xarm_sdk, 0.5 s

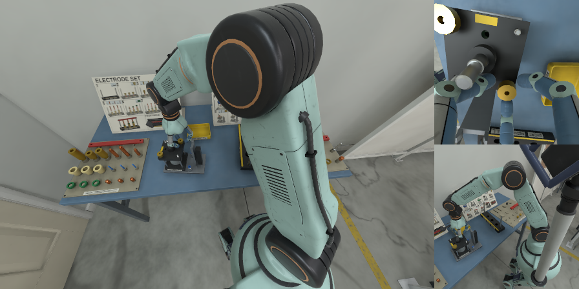R 460 172 1008, 0 1 -100, 68 -74 -1, 34, tips 0 -25 147, 21 12 146, -22 13 146. Base. Head -24 54. Camera 39 180 1520, 53 -24 -81, -41 -91 0
arm.set_servo_cartesian([459.8, 172.1, 1007.9, -179.6, -0.3, 42.5])
arm.set_gripper_position(203)
arm.move_thumb(0.0, -25.3, 146.7)
arm.move_index(21.1, 12.1, 146.4)
arm.move_middle(-21.7, 13.0, 146.0)
base.move(0.0, 0.0, 0.0)
head.move(-24.0, 54.3)

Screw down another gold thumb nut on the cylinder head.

arm.set_servo_cartesian([460.1, 173.0, 1007.8, -179.6, -0.3, 77.5])
arm.set_gripper_position(214)
arm.move_thumb(0.0, -26.7, 146.7)
arm.move_index(22.6, 12.8, 146.4)
arm.move_middle(-22.2, 12.9, 147.0)
